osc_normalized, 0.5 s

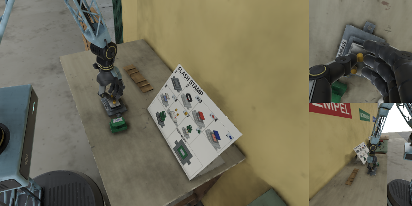R 463 330 868, 3 1 -100, 85 52 3, 10, tips 0 -18 176, 30 13 177, 0 15 178, -30 13 178. Base. Camera 423 -394 1616, 24 62 -75, 96 -28 8

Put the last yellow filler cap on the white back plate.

[0.000, 0.000, 0.000, 0.000, 0.000, 0.000, 0.89, 0.000, -0.011, 0.009, 0.000, 0.000, 0.000, 0.000, 0.022, 0.007, 0.000, 0.000, 0.000, 0.000, 0.000, 0.000]
